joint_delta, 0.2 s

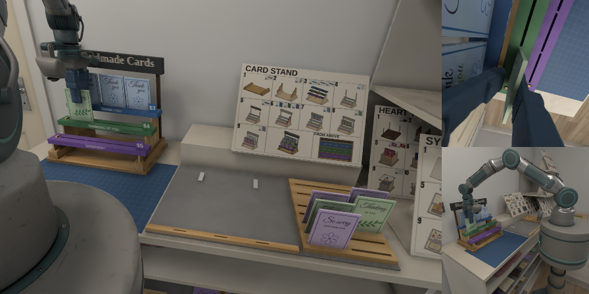R joints -5 51 72 0 57 -64, 709 56 203, 0 0 -100, -93 37 0, 17. Torso joints 359. Base. Camera -216 -193 478, 86 -25 -45, -24 -97 8

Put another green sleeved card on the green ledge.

R499496508500497501502 B500500500
